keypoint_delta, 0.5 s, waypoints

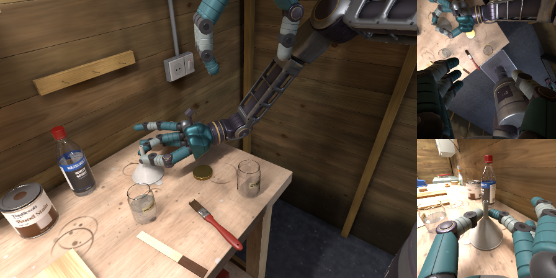R -248 516 684, -94 6 -33, -33 0 94, 12, tips 0 -23 231, 37 130 230, 0 17 234, -37 130 229. L 75 169 577, 0 100 0, 99 0 16, 144, tips 0 88 232, 37 -85 234, 0 -85 234, -37 -85 234. Camera 604, -4 56 82, 100 7 0

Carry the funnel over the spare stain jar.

R499494501497500510504500488t500511495i500494502m500484493r500494503 L500500500505500501496500499t500500500i500500500m500500500r500500500
